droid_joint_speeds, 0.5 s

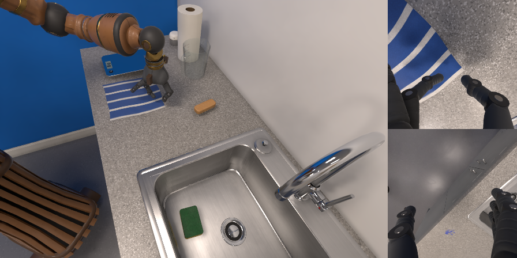R joints 54 0 62 0 -115 -90, 701 -236 1135, 0 0 -100, 0 100 0, 126, tips 0 -75 145, 23 74 147, 0 74 147, -23 74 147. L joints 5 43 91 -137 95 -1, 468 501 958, 0 0 -100, 100 -2 0, 30, tips 0 24 145, 23 -101 130, 0 -23 147, -23 -102 129. Torso joints 928. Camera 766 7 1507, -16 58 -80, 93 35 6

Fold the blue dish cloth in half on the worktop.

[0.00, 0.01, -0.01, 0.00, 0.00, 0.00, 0.00, 0.000, 0.000, 0.000, 0.000, 0.000, 0.000, 0.000, 0.000, 0.000, 0.000, 0.000, 0.000, 0.03, -0.10, -0.11, -0.11, -0.04, -0.07, 0.77, 0.000, 0.000, 0.000, 0.000, 0.000, 0.000, 0.000, 0.000, 0.000, 0.000, 0.000, 0.000, 0.000]
